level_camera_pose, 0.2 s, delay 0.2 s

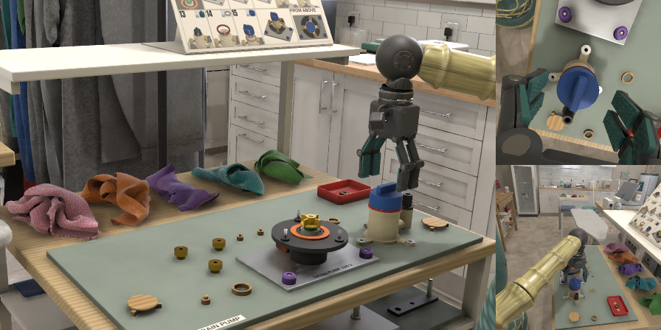R 285 394 1217, 0 100 0, -60 0 80, 85. Camera 533, 1 30 95, 100 -3 0
R571599554500600500440500580085

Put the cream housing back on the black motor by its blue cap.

R571607554500600500440500580085
